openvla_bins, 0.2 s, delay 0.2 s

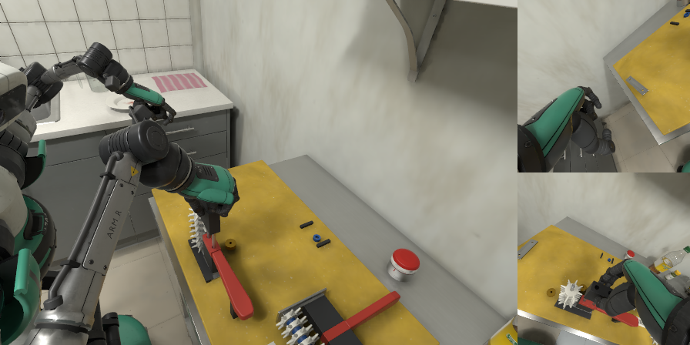R -92 67 539, -14 68 72, 90 -21 37, 17, tips 15 30 124, 23 61 126, 6 62 125, -10 42 56, -22 42 51. L -299 -128 826, -5 80 59, -87 25 -42, 28, tips 16 -17 107, 16 -77 107, 6 -44 74, -10 -40 66, -22 -39 60. Base. Camera 613, 6 -80 -59

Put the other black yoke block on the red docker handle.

128 139 136 128 128 128 4 128 128 128 128 128 128 128 128 128 128 128 128 128 128 128 128 128 128 128 128 128 74 128 128 128 128 128 128 128 128 128 128 128 128 128 128 128 128 128 128
